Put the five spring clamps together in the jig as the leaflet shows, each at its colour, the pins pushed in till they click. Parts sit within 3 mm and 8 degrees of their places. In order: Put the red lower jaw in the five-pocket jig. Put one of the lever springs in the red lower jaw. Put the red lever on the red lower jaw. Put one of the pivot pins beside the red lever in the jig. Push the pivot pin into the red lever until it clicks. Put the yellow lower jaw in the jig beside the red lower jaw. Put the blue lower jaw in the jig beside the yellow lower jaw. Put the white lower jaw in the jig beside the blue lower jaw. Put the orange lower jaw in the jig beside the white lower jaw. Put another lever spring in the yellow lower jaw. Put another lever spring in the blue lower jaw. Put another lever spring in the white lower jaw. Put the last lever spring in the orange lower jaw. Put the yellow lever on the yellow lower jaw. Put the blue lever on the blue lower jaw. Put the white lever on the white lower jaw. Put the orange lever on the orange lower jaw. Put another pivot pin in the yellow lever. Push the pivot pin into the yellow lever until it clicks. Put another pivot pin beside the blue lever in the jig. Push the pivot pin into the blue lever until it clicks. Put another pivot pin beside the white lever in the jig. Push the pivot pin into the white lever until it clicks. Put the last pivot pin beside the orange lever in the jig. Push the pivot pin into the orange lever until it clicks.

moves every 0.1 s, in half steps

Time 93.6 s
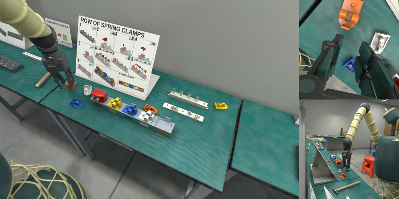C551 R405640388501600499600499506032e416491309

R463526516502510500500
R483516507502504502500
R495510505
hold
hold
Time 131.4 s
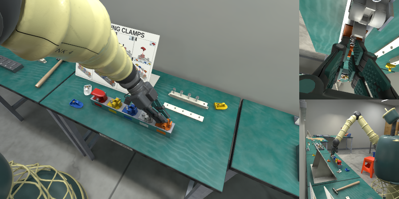C551 R512638337558576471545500589010e465505274

R498510502
R500508500
hold
R498502500
hold
hold
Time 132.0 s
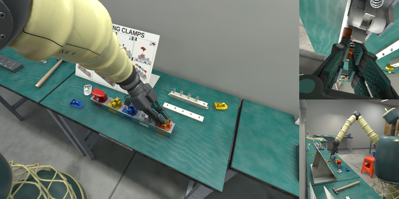C551 R512639337558576471545499589010e466506275

R500500500500500502500
R500500500500500502514
R500500500500500500507
hold
hold
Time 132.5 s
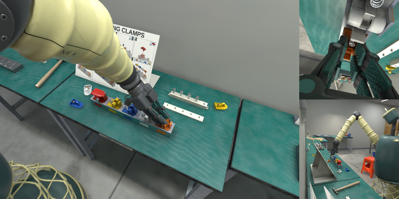C551 R512639337558576471545500589017e466506275

hold
hold
R498484500
R500468500502500500508e494488477
R514456504503496505500e502492460
R537456512504494511500e512500447
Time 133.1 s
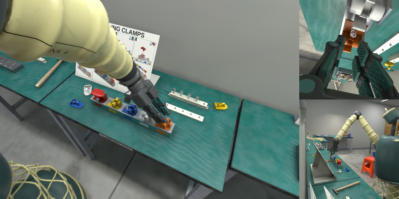C551 R513633338557577473544499590025e465504270

R571468525507490519500e540526437
R601482538512484528500e567554432
R617496541513480532500e580574442
R619508541513480534500e581586458
R617516543513480534500e578596478
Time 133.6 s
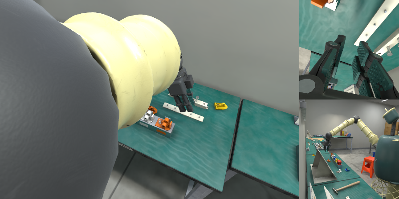C551 R540629347537592488531501595025e482519255

R617522543511480532500e573602499
R617526541509480532500
R615530538507480533500e547588562
R604532536508482530500e526566593
R591532537506484525500e513564609
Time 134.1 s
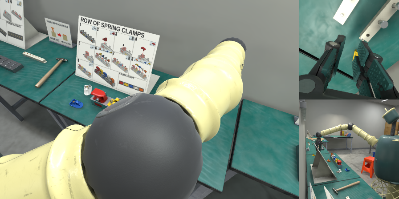C551 R571637358506600499513501599025e497544267

R578530534505486521500e514578603
R568530529503488517500
R557530523502490514500
R544528519500492512500
R530524517501494508500
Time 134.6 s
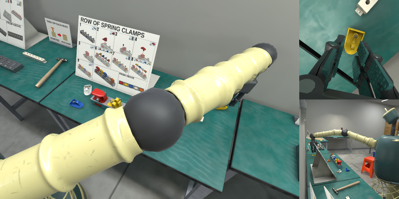C551 R589644364488599501502500600025e501570292

R514518512499498504500
R503510505
hold
hold
hold
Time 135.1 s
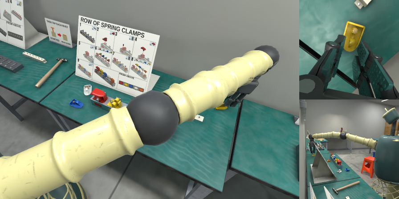C551 R591647366486599500501500600025e501577297

R500500502
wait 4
R498498502
hold
hold
R500508500
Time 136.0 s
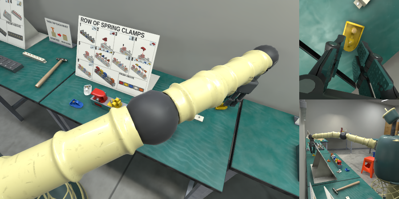C551 R591647366486599500501500600025e500577297

R502518500
R500524500
R498522500
R498518498
R500512500
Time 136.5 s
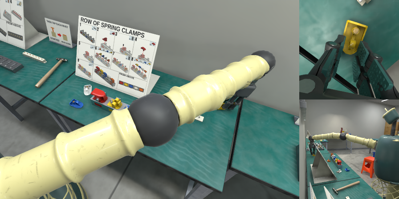C551 R591653366486599500501500600025e501580298

R500506500
R500502500
R500498500500498500475
hold
hold
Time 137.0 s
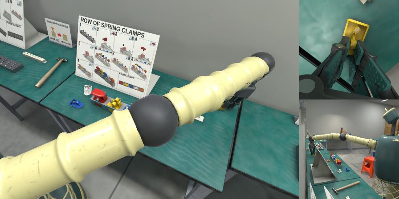C551 R592654366486599500500500600008e501581298

R498500500
hold
hold
R498484502
R496468499500502500500
R491464493501506494500
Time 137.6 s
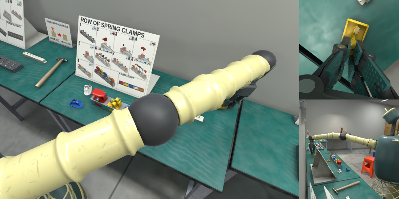C551 R591651366486599500501500600008e501579298

R484472483500512488500
R476474472499518482500
R469478463497522477500
R463478454494528471500e482394418
R457480449491534464500e470392435
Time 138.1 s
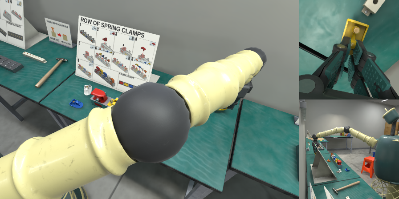C551 R585645358506600499520500598008e499552278

R452482444488540462500
R445482441482544459500
R441484434477548456500
R444486431470550457500
R448488429466550460500
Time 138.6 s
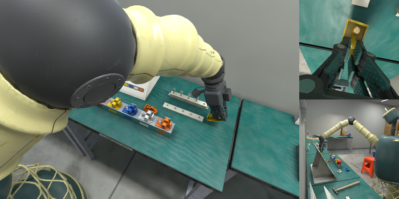C551 R570641340539588473558499581008e478522285

R450492431463550464500e419478629
R452496434459550467500e434508627
R451498436456550469500e448532625
R453502438454550473500e466554616
R453502436451550478500e484572603
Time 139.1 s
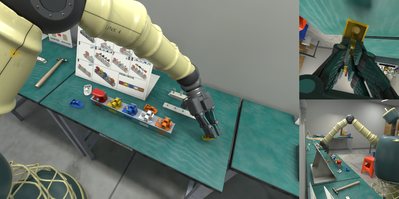C551 R557640320539557427588499547008e462523316

R456508434448548482500e501586587
R457516437450548486500
R462520445457542491500
R474518461466530497500
R483514477480520499500
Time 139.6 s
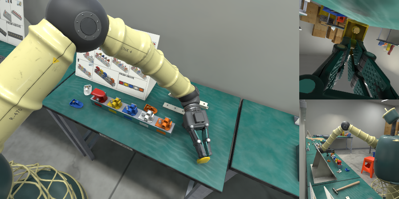C551 R547643304510518402599500510008e464544332

R491510493490510500500
R496506499
hold
hold
hold
R500504500
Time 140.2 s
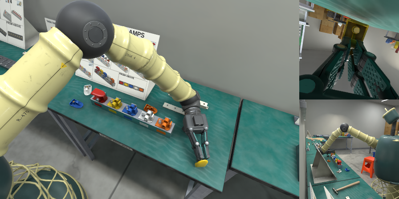C551 R546645303506514401600501506008e466548333

R500508500
hold
R498502500500500500540
R498502500500500498540
R500500500500500500540
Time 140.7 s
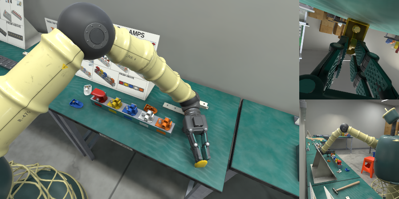C551 R546646303506514401600500506027e466549334

R500500500500500500526
hold
hold
R500498500502500500500
R500498498514500500500
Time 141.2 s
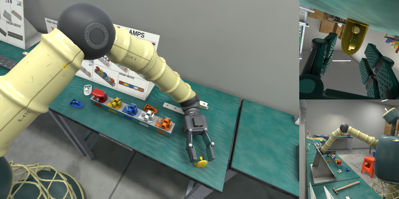C551 R546646303506514401600500506052e466549333

R501500496526500502500
R499498496536500502500
R499500496544500503500
R501498492550500504500
R500498490554500502500e516414387
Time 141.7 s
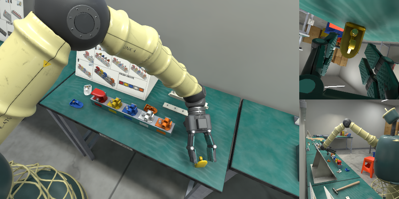C551 R546646301505548412600500506052e468532317

R498500490558500503500
R500500490560500503500
R500502488562500504500
R500504488564500504500
R502506488564500504500
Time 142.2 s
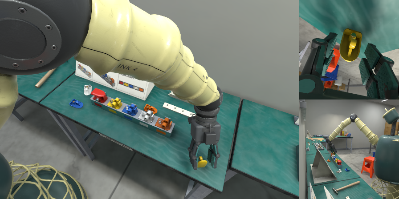C551 R546647298503588452600500506053e473513278

R502506486564502504500
R500508488564500504500e518504310
R498508486562500504500e507512337
R500508486558500505500e504522357
R502508486556500505500e506538355
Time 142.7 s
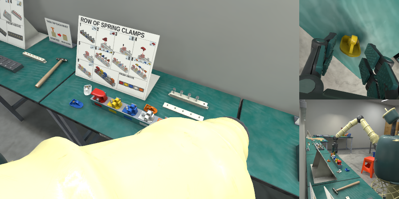C551 R547649295500600508600500506052e476514232

R501510484552500504500e510560346
R501512484546500503500e511580342
R500510490540500502500
R499508494534500501500
R496504497520500501500
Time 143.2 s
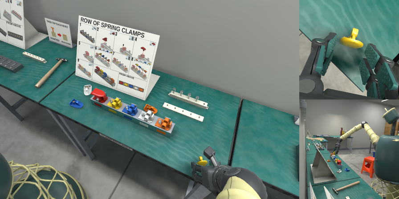C551 R547652292498588548600500506052e478533194

hold
hold
hold
hold
hold
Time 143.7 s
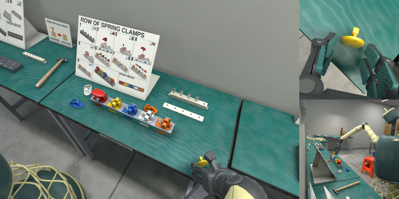C551 R547652292497586550600500506052e477534192

hold
R500500500
hold
hold
R500502500
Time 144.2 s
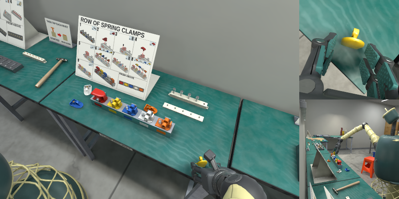C551 R547652292497586550600500506052e478535192

hold
hold
R497498504
R497500504500500500474
hold
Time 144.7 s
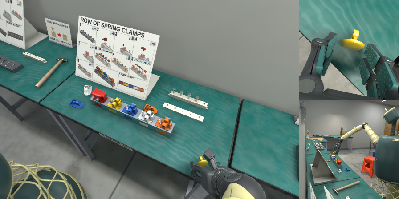C551 R546652293497587550600500506052e478535192

R500500498
hold
hold
hold
R498486500
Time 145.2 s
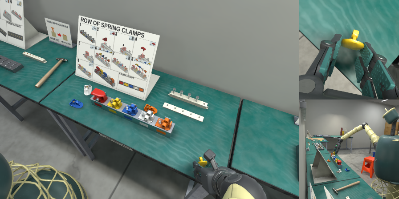C551 R547652292497586550600500506035e478536192

R495470503498502500500
R481460515492512499500
R465460531482522499500
R448460547473530502500e460390613
R436462557471536504500e458400625
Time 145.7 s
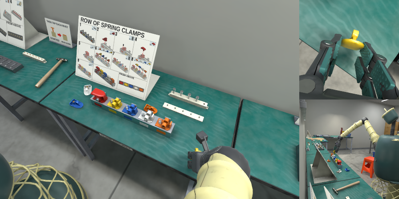C551 R539642299504593537599501487035e470516208

R430464562469542505500e457412633
R425464565464546511500e459430631
R425468565463550514500e467454620
R429470564465554519500e473468621
R434476560466558525500e473476631
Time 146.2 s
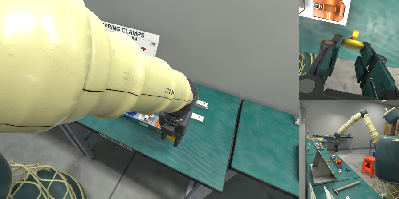C551 R518633317502600502582499443035e457496246

R429476568467558531500e476490630
R422474573470558534500e484502615
R424474569474558536500e498512593
R429480566480558539500e512522569
R429482566483558542500
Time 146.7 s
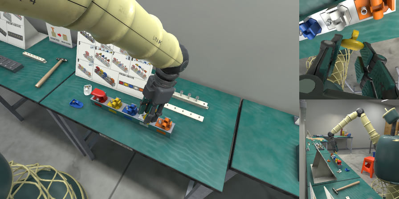C551 R497627336466593485540499408035e453496276

R427482564487558545500
R425482563493558545500
R426486561499560546500e553530470
R426488561503560547500e558530450
R426494557509558546500e553528448
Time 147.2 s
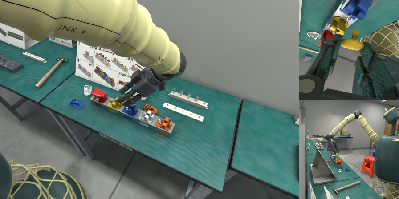C551 R476624353429570509486499401035e462503277

R427504555514558543500
R436514545513550536500
R459522528510534524500
R481522515508520513500
R495514507
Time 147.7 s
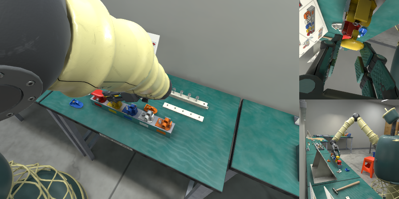C551 R463629363422550538456499410035e473510268

R502504502
R502500500
R500500500
R500500500502500500500
hold
hold
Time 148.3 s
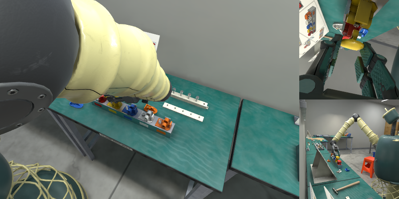C551 R463630363422550539455500411035e474511267

hold
hold
R502500498
hold
R500500498
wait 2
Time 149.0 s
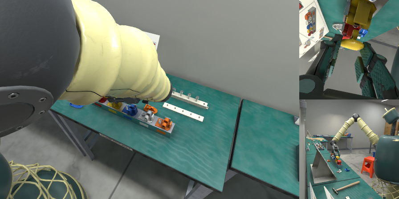C551 R464630362422550539455500411035e474511267

hold
R500504500
R502508498500498502500
R502510498
R500510500
R498508500
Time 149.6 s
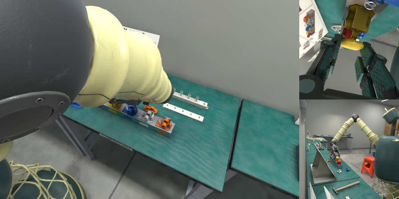C551 R464632362422549538456500410035e475513268

R498510500
R500512500
R500510500
R500510500
R500510502
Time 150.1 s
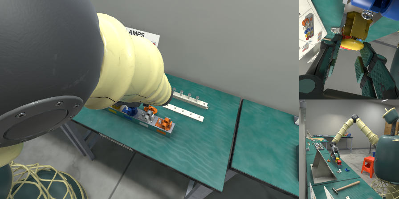C551 R464635362422549538456500410035e477515269

hold
R500504500
hold
hold
R500500500500500500500
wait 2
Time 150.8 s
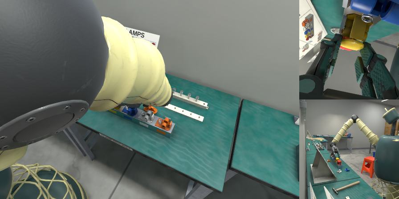C551 R464635362421549538456500410035e477515269

hold
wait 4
R500500500500500500514
R500500500500500500511
hold
hold
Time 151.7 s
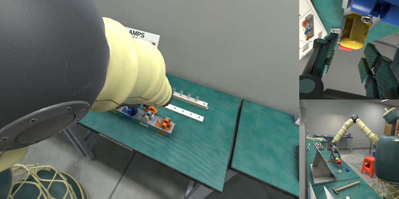C551 R464635362421549538456500410049e477515269

hold
hold
hold
hold
R498484502
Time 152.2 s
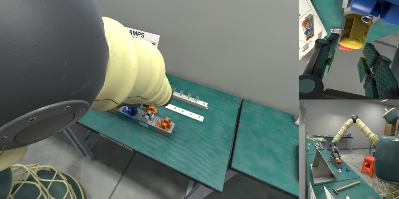C551 R464635362421549538456500410046e477515269

R498468502498498498496
R491450503497488493500
R485438506496474489496
R476434512495456481500
R469436515494442473495
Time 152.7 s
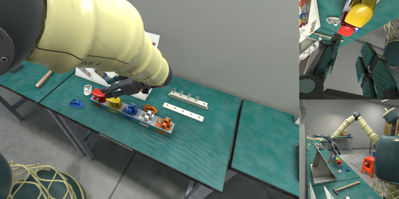C551 R461621363420557522474501403038e466506274

R465448515495436469500
R461458514499434469496
R462468512503434470500
R462476512507434471496
R462480510511434471500
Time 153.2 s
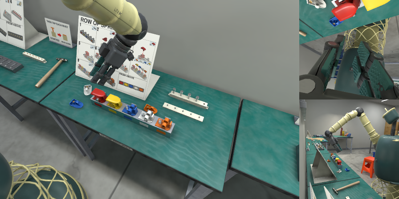C551 R452611367441578479535501406025e446495289

R462486508512434474500
R462492508516434476500
R461498506520436477500
R461504504523436479500
R463508502527436484500
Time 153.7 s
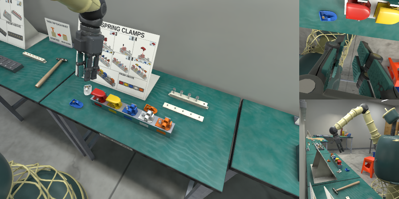C551 R441609368479593468583500445025e429488290

R465512503528436488500
R465516501530436491500
R464522500529436494500e516492452
R465526501531436499500
R470530499532436503500
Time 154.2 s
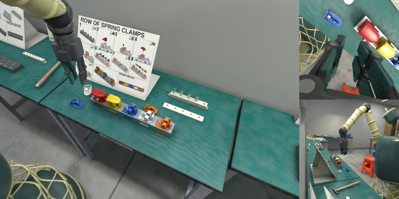C551 R431615369500600490600500504025e430485279

R470532497531436507500
R470538499529438511500
R472546500528438513500
R474552500526436516500
R474556500523436520500e643598478
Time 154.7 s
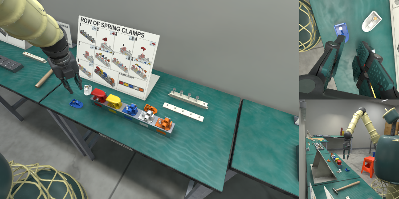C551 R423626369489598515579500561025e454495269

R477564503521440523500e639610491
R479568505518444525500e608600509
R481560505513456520500e572576521
R487546504506470513500e551560520
R496530501503484509500e535542511
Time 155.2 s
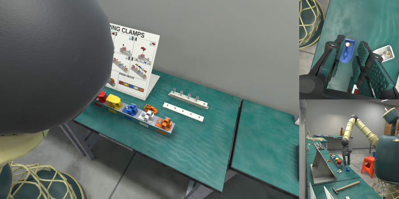C551 R418642370464592517543500590025e479518272

R500516500e517522505
R500506500e506508501
R498502500500500500500e500502500
hold
hold
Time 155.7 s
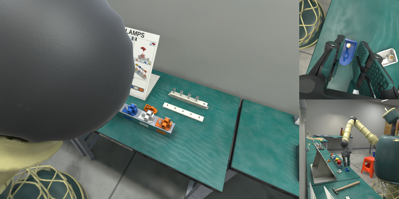C551 R418644370462591517540500591025e481521272

R500510500
R500522500
R500528500
R500526500
R500520500
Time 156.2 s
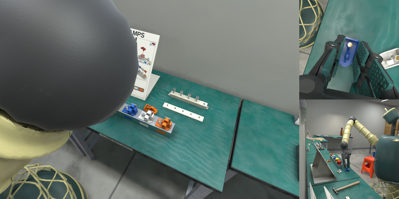C551 R418649370461591517540500591025e482523276

R498514500
R498508500
hold
R500500500
R500500500500500500475
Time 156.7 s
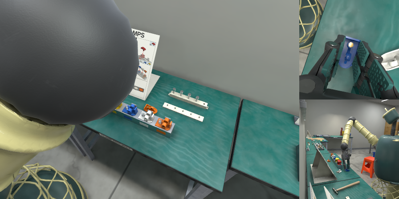C551 R418652370462591517541500591025e482523277

hold
hold
hold
hold
hold
R500484500
